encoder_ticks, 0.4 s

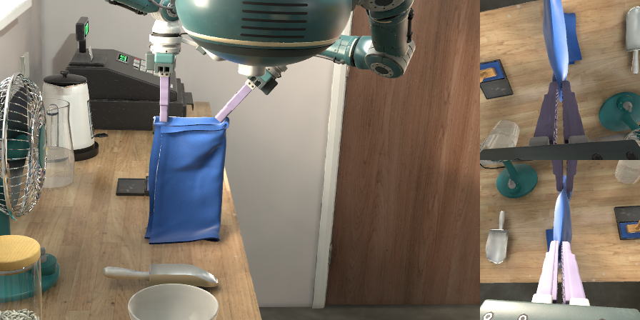R joints 44 25 -61 91 -102 65 -35, 322 33 269, -6 65 -76, 99 -8 -14, 4. L joints 87 37 -110 98 -93 70 -34, 332 155 264, -5 0 -100, -100 9 5, 6. Torso joints 884. Camera -1272 170 697, 94 -11 -31, -10 -99 5
2546,2336,1359,3083,887,2787,1653,4,3039,2470,792,3163,987,2843,1666,6,884

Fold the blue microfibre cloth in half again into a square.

2494,2316,1325,3001,746,2612,1528,0,2952,2403,781,3010,901,2733,1632,0,884
